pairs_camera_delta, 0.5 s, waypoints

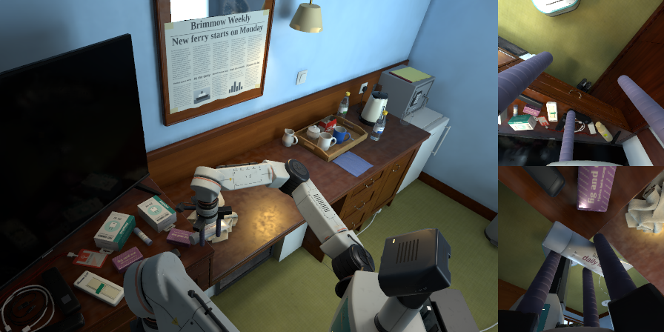R -143 235 1115, -8 78 63, -65 -52 56, 58. L -167 376 669, -9 78 62, -7 62 -78, 116. Camera 1205, 9 -78 -62

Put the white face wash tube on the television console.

R: position x=-55 y=+63 z=-19 rotation rx=-0.3 ry=-0.2 rz=+0.5 grip=-24 | L: position x=+0 y=+1 z=-1 rotation rx=+0.1 ry=+0.0 rz=+0.0
